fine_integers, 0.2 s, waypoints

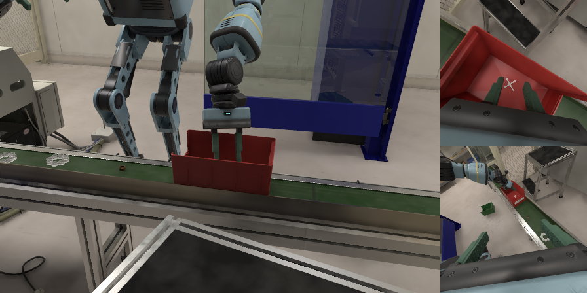R 450 -87 826, 23 77 -60, 92 -37 -12, 110. L 647 461 501, 42 14 -90, 32 -95 0, 42. Camera 1401 580 912, -88 -16 -44, -19 98 2
45019,-8744,82594,-20151,-12699,-8994,11000,64652,46061,50084,-29554,-4865,-6826,4152

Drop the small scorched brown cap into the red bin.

45003,-8746,82609,-20150,-12702,-8996,11000,64583,44823,54152,-29618,-4645,-6866,4152
